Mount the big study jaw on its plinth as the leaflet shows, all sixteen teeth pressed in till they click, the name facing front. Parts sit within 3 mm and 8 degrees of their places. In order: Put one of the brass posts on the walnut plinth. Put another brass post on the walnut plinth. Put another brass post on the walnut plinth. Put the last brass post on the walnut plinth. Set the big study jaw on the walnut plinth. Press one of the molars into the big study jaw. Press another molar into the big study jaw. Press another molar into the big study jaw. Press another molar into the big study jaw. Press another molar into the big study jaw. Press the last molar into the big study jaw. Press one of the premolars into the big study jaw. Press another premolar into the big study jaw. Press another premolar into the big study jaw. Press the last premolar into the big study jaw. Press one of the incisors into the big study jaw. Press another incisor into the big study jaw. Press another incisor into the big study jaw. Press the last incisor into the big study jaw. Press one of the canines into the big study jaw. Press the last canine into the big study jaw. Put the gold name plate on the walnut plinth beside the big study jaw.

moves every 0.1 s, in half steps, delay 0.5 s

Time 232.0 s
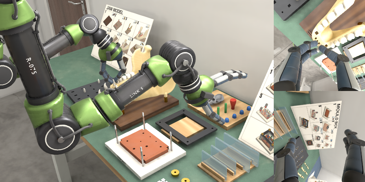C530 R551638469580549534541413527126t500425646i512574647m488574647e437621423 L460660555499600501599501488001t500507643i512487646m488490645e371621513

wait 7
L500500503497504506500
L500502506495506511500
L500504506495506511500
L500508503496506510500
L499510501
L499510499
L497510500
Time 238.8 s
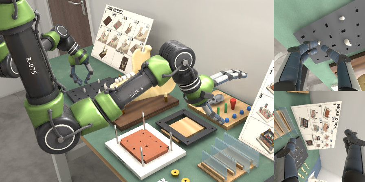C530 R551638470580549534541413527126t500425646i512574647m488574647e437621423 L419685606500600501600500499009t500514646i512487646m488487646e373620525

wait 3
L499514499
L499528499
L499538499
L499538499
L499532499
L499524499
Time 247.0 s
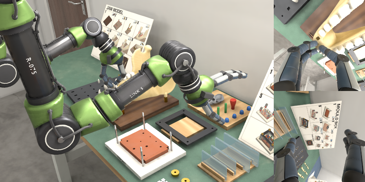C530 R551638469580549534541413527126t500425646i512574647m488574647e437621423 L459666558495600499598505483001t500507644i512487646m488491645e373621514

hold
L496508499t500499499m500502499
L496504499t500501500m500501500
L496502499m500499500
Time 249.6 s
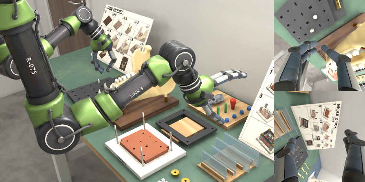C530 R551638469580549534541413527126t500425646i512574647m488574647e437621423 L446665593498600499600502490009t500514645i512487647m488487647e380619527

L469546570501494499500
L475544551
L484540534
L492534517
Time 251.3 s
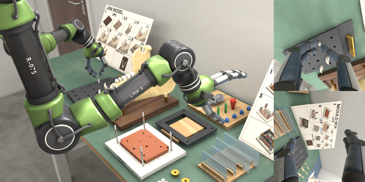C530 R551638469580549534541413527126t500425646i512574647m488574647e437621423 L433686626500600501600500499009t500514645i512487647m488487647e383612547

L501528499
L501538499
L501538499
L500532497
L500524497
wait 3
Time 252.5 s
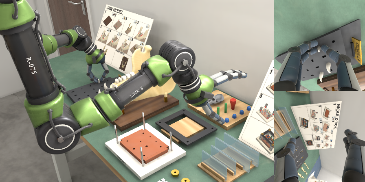C530 R551638470580549534541413527126t500425646i512574647m488574647e437621423 L434694626500600501600500499009t500514645i512487647m488487647e385611550

L500498497
hold
hold
Lt500494498m500505498
hold
Lt500494498m500505498
Lt500495499m500505498
Lt500495499
Lm500505498
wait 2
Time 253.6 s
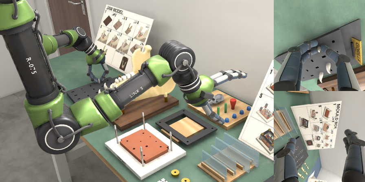C530 R551638470580549534541413527126t500425646i512574647m488574647e437621423 L434694626500600501600500499004t500509644i512487647m488490646e385611550

hold
L499494499
L497490497
L497484497
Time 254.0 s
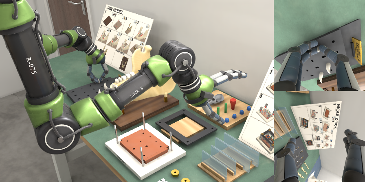C530 R551638469580549534541413527126t500425646i512574647m488574647e437621423 L434694626500600501600500499002t500508644i512487647m488490645e385611550

L499476499
L501470496
L504462490
L507452473
L513442455
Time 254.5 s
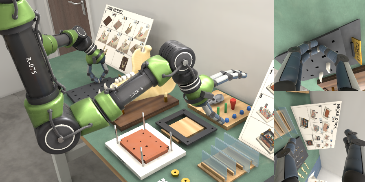C530 R551638470580549534541413527126t500425646i512574647m488574647e437621423 L434694626500600501600500499002t500508644i512487647m488490646e384611550

L520434433500502500500
L528426416500504500500
L534424405500506500500
L535424398500506500500
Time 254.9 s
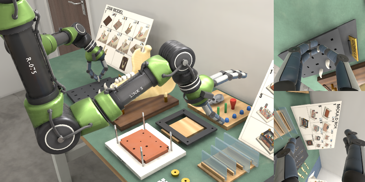C530 R551638470580549534541413527126t500425646i512574647m488574647e437621423 L434689625500600501600500499001t500507644i512487647m488490645e384613547

L536426393499506501500
L536430388497506500500
L538434386497506500500
L538438383499506499500
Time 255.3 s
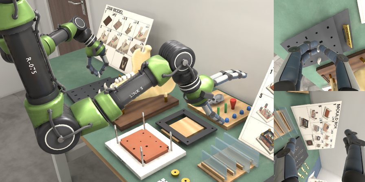C530 R551638470580549534541413527126t500425646i512574647m488574647e437621423 L437679616500600502600500498001t500507644i512487647m488490645e382616539

L540444383
L540452383500506500500
L539464390
L537478399499504499500
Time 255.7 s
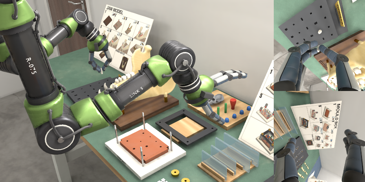C530 R551638469580549534541413527126t500425646i512574647m488574647e437621423 L445665597499600502600501494001t500507644i512487647m488490645e378619525

L530494415497504500500
L524508429
L516520449
L511526466
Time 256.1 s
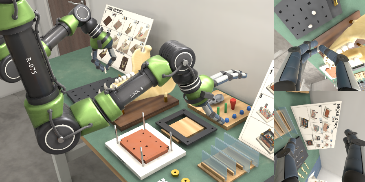C530 R551638469580549534541413527126t500425646i512574647m488574647e437621423 L452656577499600502600501491001t500507644i512487647m488490645e375620517

L504526482
L500522492
L497514497
hold
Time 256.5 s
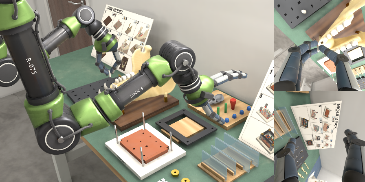C530 R551638469580549534541413527126t500425646i512574647m488574647e437621423 L457655565499600502599501489001t500507644i512487647m488490645e373621515

hold
hold
hold
hold
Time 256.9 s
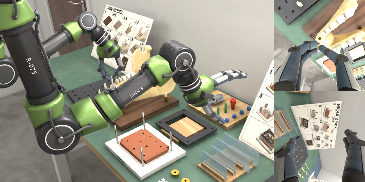C530 R551638469580549534541413527126t500425646i512574647m488574647e437621423 L458660560499600501599501489001t500507644i512487647m488490645e371621513

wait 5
L499504499501506499500
L499508499501510499500
L499512499
L500512500500506500500
L500510500
L500510500
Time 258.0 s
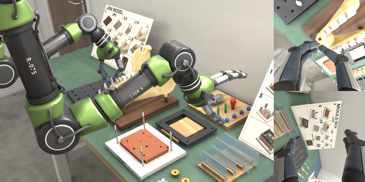C530 R551638469580549534541413527126t500425646i512574647m488574647e437621423 L458661560499600501599501488001t500507644i512487647m488490645e371621513

L497508500
L497508500
L497506500
L499506499
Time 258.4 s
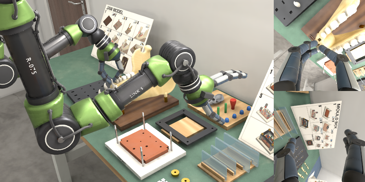C530 R551638469580549534541413527126t500425646i512574647m488574647e437621423 L458663560500600501599501484001t500507644i512487647m488490645e371621513

hold
hold
hold
L497502500
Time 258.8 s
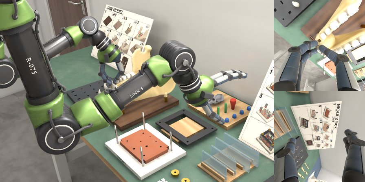C530 R551638469580549534541413527126t500425646i512574647m488574647e437621423 L458664560500600501599501483001t500507644i512487647m488490645e371621513

L497506500
L497508500
L499510499
L500510500
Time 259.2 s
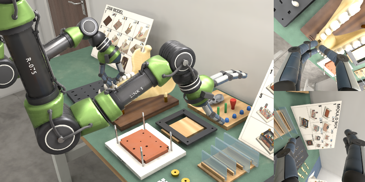C530 R551638469580549534541413527126t500425646i512574647m488574647e437621423 L458665560500600501599501483001t500507644i512487647m488490645e371621513

L500512500
L500510500m500503499
hold
hold
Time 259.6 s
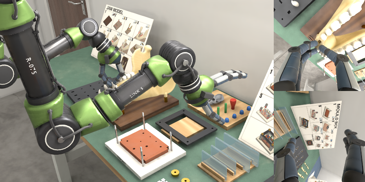C530 R551638469580549534541413527126t500425646i512574647m488574647e437621423 L458666560500600501599501483001t500507644i512487647m488490645e371621513

L499506499t500499499m500502499
L499502499t500501500m500501500
Lt500502500i500498500m500499500
L497500500
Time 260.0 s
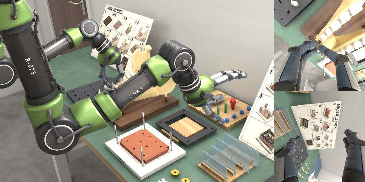C530 R551638469580549534541413527126t500425646i512574647m488574647e437621423 L458666560500600502599501484001t500507644i512487646m488490645e371621513

L497498500
hold
L497496500
L497492500
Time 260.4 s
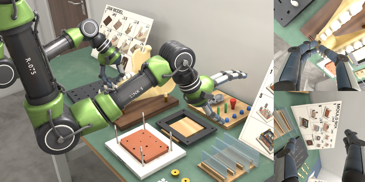C530 R551639469580549534541413527126t500425646i512574647m488574647e437621423 L458666560499600502599501484002t500507644i512487646m488489645e371621513

L499484499i500502500
L497476500
L497474503
L492474511500502500500t500504501m500501500
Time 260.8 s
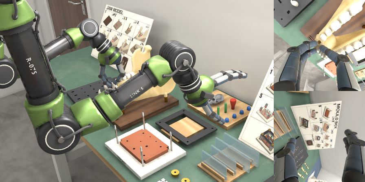C530 R551639469580549534541413527126t500425646i512574647m488574647e437621423 L458666560499600501599501483004t500508644i512486646m488488646e371621513

L478476529500508500500t500505501m500500501
L464480549500516500500i500499501
L450498572500524500500t500503501m500499501
L442520586500530500500
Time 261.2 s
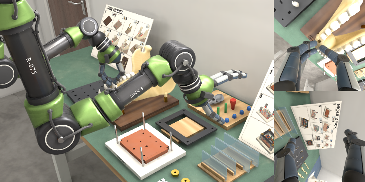C530 R551638469580549534541413527126t500425646i512574647m488574647e437621423 L458664561500600501599501483004t500508644i512487646m488488646e371621513

L439544589500534500500
L443558582500536500500
L449566573500536500500
L454568562500532500500
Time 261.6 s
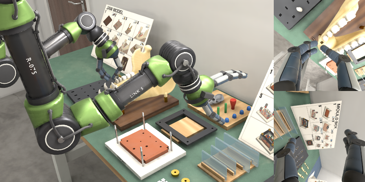C530 R551638469580549534541413527126t500425646i512574647m488574647e437621423 L455660566500600502598501478008t500513645i512487646m488488646e373621515

L461564552500528500500
L470560540500522500500
L478552529501516501500
L485546519
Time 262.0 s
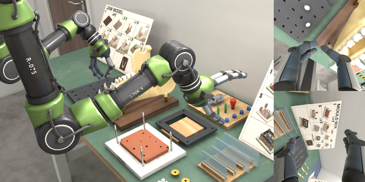C530 R551638469580549534541413527126t500425646i512574647m488574647e437621423 L446666579500600501592500462010t500514645i512486647m488487647e375620519

L493536510
L496526504500502500500
hold
hold
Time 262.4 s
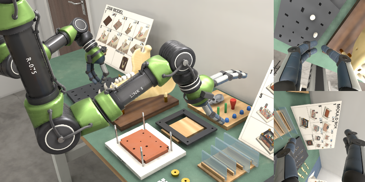C530 R551638469580549534541413527126t500425646i512574647m488574647e437621423 L439678589501600501584500446010t500514645i512486647m488487647e378619526

hold
hold
hold
hold
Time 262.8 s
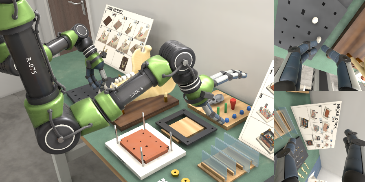C530 R551638469580549534541413527126t500425646i512574647m488574647e437621423 L438684591500600501582500443010t500514645i512486647m488487647e379619528

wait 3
L499510499t500504500i500497500m500496500
L499520499
L497530500t500503500m500497500
L497534500
L497530500
L497526497
L497520497
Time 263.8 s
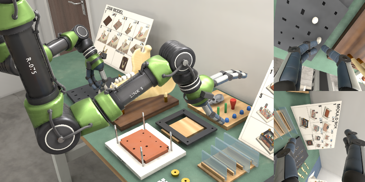C530 R551638469580549534541413527126t500425646i512574647m488574647e437621423 L438686591500600501582500443013t500515645i512485647m488486647e379619528

L499514499
hold
hold
hold
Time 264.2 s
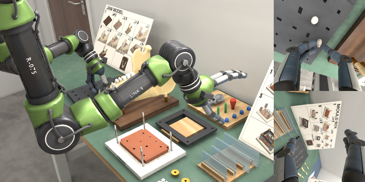C530 R551638469580549534541413527126t500425646i512574647m488574647e437621423 L438691591500600501582500443016t500517645i512484647m488484647e379619529

hold
Lt500494499i500507498
hold
Lt500494499i500507498
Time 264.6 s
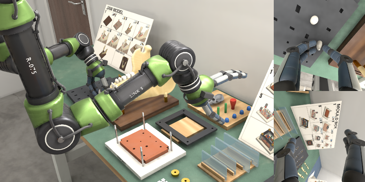C530 R551638469580549534541413527126t500425646i512574647m488574647e437621423 L438694591500600501582500443016t500517645i512483647m488484647e380618529

Lt500494499i500507498
Lt500494499
Li500506497
hold
hold
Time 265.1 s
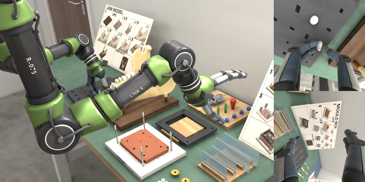C530 R551638469580549534541413527126t500425646i512574647m488574647e437621423 L438694591500600501582500443010t500513645i512488646m488484647e380618529

hold
L499496499
L499492499
L499484499
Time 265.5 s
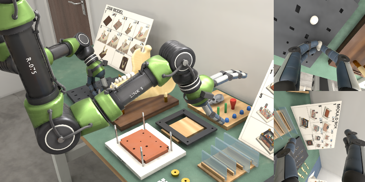C530 R551638469580549534541413527126t500425646i512574647m488574647e437621423 L438694591500600501582500443007t500511645i512489646m488484647e380618529

L499478499
L500466497
L501452496
L507434484500498500500
L517418474500494500500
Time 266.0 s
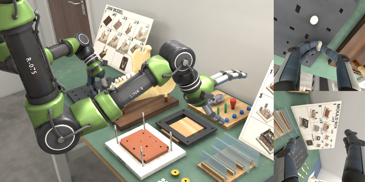C530 R551638469580549534541413527126t500425646i512574647m488574647e437621423 L438693591500600501582500443007t500511645i512488645m488484647e379619529

L532406456500492500500
L544400440500488500500
L555400426500488500500
L561406417500486500500
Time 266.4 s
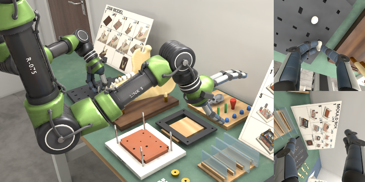C530 R551638469580549534541413527126t500425646i512574647m488574647e437621423 L438688591500600501582500443007t500511645i512488645m488484647e379619528

L565414407500486500500
L563424400499486499500
L561440397499488499500
L556456401499490499500
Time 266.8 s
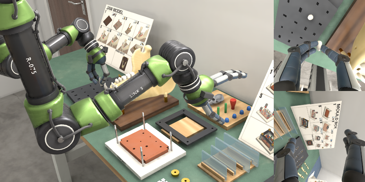C530 R551638469580549534541413527126t500425646i512574647m488574647e437621423 L442674585500600501585501447007t500511645i512488645m488484647e378620524

L552480411499490499500
L545500424
L536518443499494499500
L523530461
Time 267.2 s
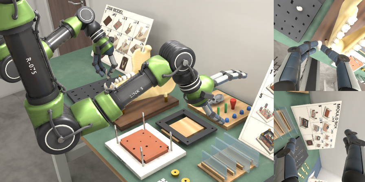C530 R551639469580549534541413527126t500425646i512574647m488574647e437621423 L455658568500600502589501454007t500511645i512488645m488484647e377620518

L511530477
L503524489
L499514496
hold
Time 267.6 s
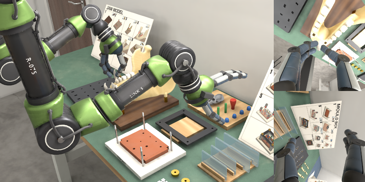C530 R551638469580549534541413527126t500425646i512574647m488574647e437621423 L463654556500600502591501459007t500511645i512488645m488484647e377620516

hold
hold
hold
hold
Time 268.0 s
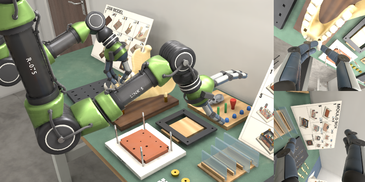C530 R551639469580549534541413527126t500425646i512574647m488574647e437621423 L466659550500600501592501460007t500511645i512488645m488484647e376620515

L497500500
hold
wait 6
L497502500499502499500
L497506500497502497500
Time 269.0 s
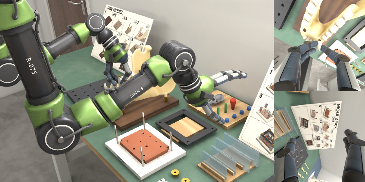C530 R551638469580549534541413527126t500425646i512574647m488574647e437621423 L466660551500600501592500460007t500511645i512488645m488484647e376621515

L497510500
L497512500
L497512500499500499500
L497510500
L499508499
L499506499
L499506499
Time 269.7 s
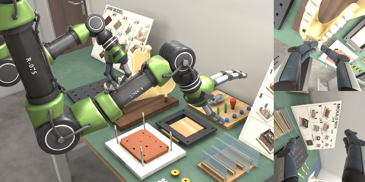C530 R551638469580549534541413527126t500425646i512574647m488574647e437621423 L466661551501600500591499459007t500511645i512488645m488484647e376621515

hold
L497504500
hold
hold
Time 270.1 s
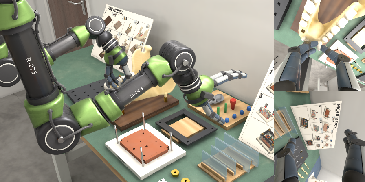C530 R551638469580549534541413527126t500425646i512574647m488574647e437621423 L466663551502600499591498459007t500511645i512488645m488484647e375621515

hold
L499502499
L499504499
L499506499
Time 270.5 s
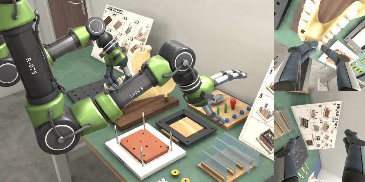C530 R551638469580549534541413527126t500425646i512574647m488574647e437621423 L466664551501600499591498459007t500511645i512488645m488484647e375621515

L499508499
L499510499
L497510500
hold
L497508500
